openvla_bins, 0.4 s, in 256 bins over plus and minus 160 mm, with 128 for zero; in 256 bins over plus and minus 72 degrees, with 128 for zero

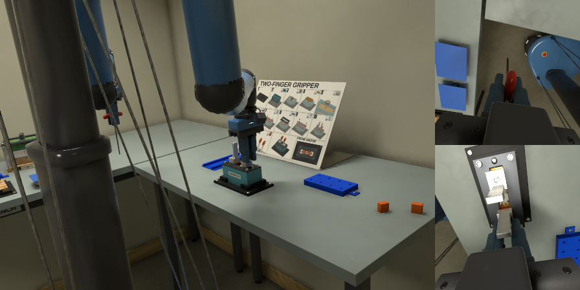R 93 36 1102, 11 96 27, 80 -24 54, 16. L -367 -84 1310, 10 96 27, 61 15 -78, 16. Base. Camera 1238, -10 -96 -27

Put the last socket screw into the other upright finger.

129 123 124 128 128 128 43 154 124 128 126 114 124 24 128 128 128
